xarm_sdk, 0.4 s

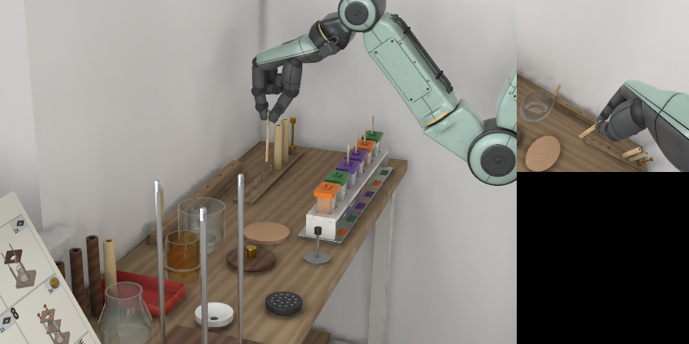R 380 444 222, 14 12 -98, 69 70 18, 0, tips 19 48 148, 22 64 150, 8 54 76, -14 52 67. Base. Camera -1054 955 681, 88 -30 -35, -32 -95 1
arm.set_servo_cartesian([380.0, 443.7, 222.4, 169.7, 0.8, 135.4])
arm.set_gripper_position(0)
arm.move_thumb(19.4, 48.4, 147.9)
arm.move_index(22.2, 63.7, 149.7)
arm.move_middle(8.4, 53.9, 76.0)
arm.move_ring(-13.6, 52.1, 67.1)
base.move(0.0, 0.0, 0.0)

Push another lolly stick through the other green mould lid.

arm.set_servo_cartesian([372.0, 380.0, 222.6, 170.1, 0.9, 135.4])
arm.move_thumb(21.1, 61.0, 143.5)
arm.move_index(24.3, 50.7, 144.7)
arm.move_middle(8.4, 53.9, 75.8)
base.move(0.1, 0.0, 0.0)
